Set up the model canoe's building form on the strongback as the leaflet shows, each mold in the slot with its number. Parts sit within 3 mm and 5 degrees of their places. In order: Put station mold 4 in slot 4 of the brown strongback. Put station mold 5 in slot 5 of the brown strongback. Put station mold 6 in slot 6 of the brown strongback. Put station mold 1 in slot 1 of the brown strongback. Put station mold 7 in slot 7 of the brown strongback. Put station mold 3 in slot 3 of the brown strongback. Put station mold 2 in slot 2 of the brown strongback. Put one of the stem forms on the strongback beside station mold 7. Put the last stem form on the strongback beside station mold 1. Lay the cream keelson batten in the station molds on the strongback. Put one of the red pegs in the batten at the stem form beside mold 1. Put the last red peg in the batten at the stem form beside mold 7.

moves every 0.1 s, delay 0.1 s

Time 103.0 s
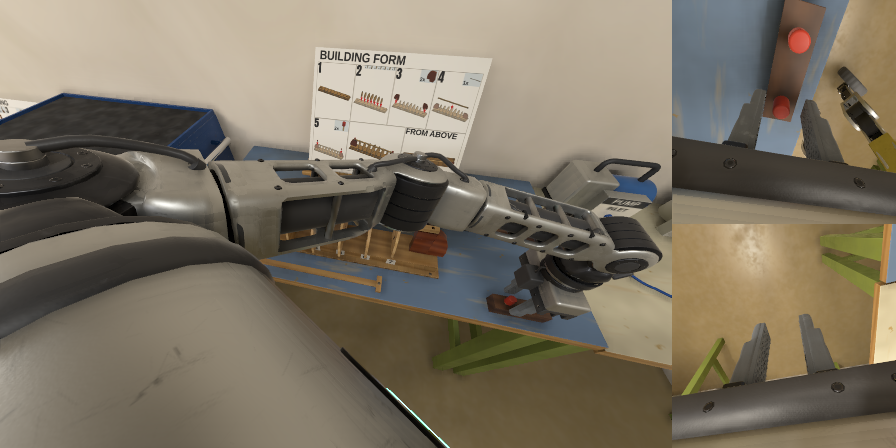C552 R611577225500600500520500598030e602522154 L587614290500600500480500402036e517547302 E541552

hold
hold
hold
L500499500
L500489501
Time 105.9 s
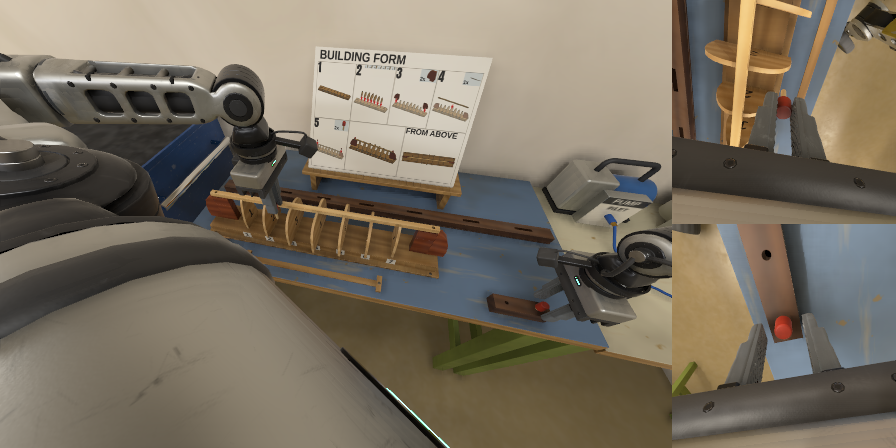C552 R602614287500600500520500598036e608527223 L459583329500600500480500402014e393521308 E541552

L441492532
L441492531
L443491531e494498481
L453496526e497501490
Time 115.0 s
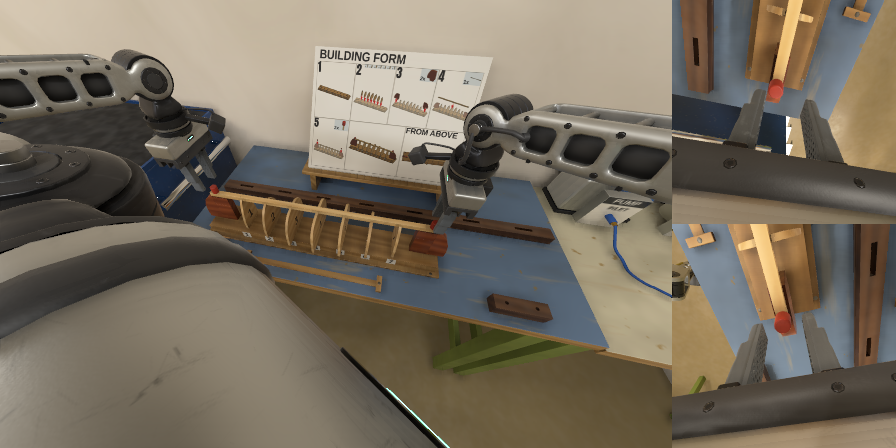C552 R549589322499600500520500598035e578518258 L418583346500600500480500402035e383516283 E541552

R505472469 L481478472
R507478462 L485484480e498500473
R507484467 L492492491499500500500e499501487
R505489476
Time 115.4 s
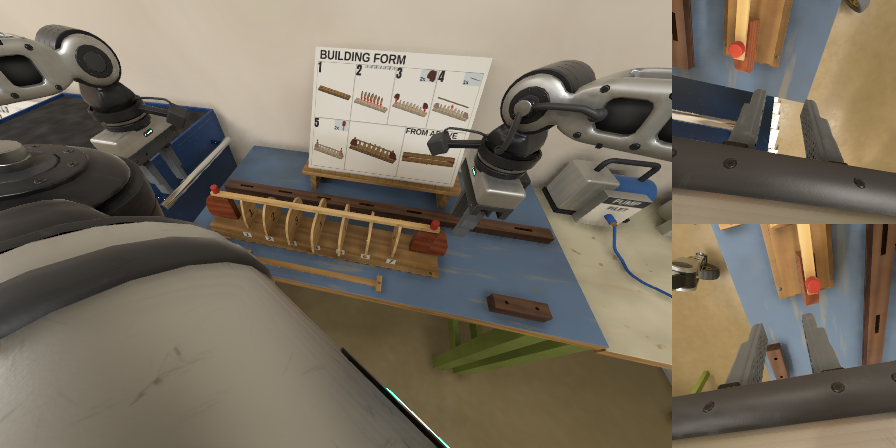C552 R551577310499600501520499598035e588508249 L410574334500600501480501402035e381514268 E541552

R502494488 L500500500
R500498496 L500500500
hold
hold
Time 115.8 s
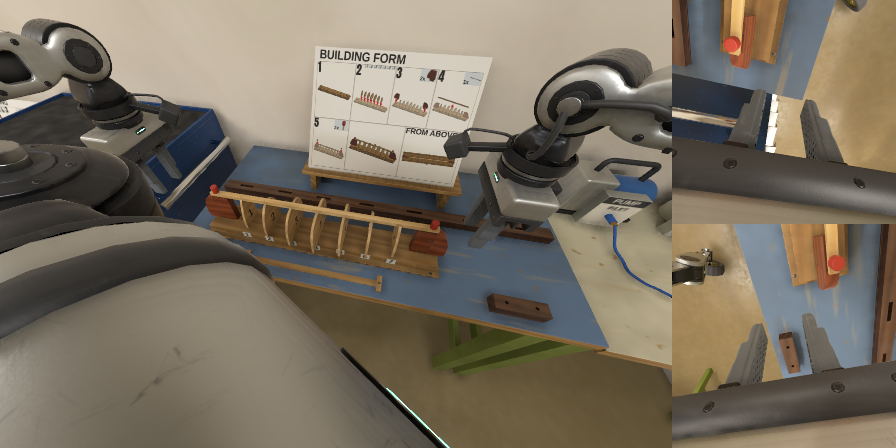C552 R552573304499600500520500598035e592505244 L409573334500600500480500402035e381513267 E541552

hold
hold
hold
hold
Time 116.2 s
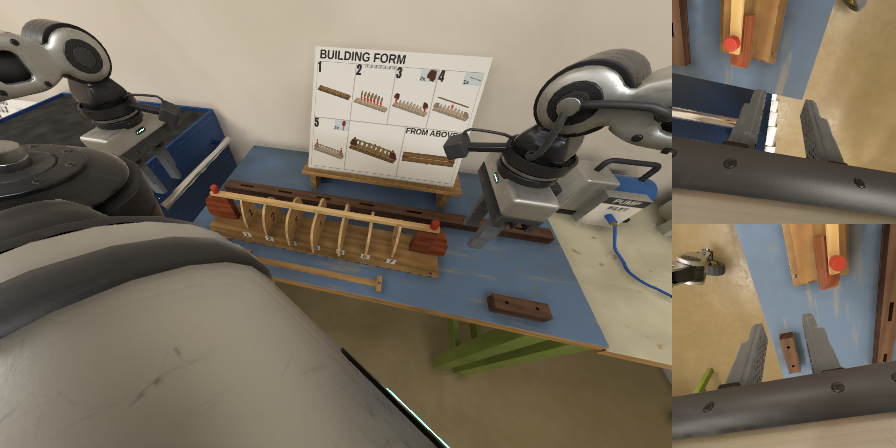C552 R552573304499600500520500598035e592505244 L409573334500600500480500402035e381513267 E541552

hold
hold
hold
hold
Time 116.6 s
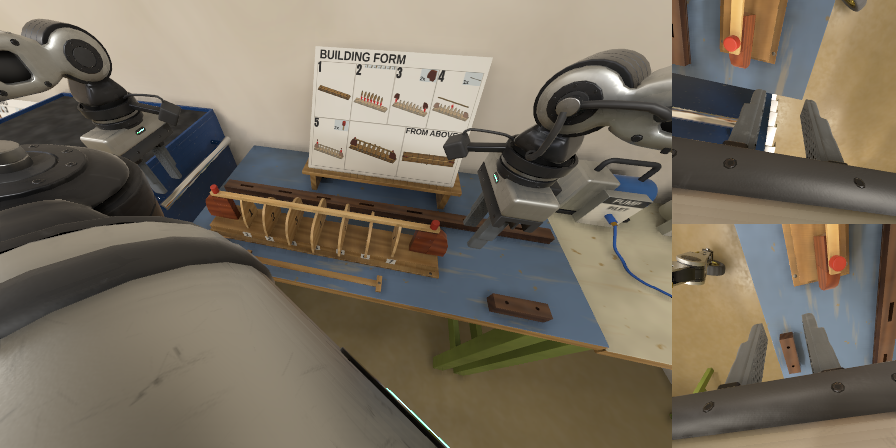C552 R552573304499600500520500598035e592505244 L409573334500600500480500402035e381513267 E541552

done
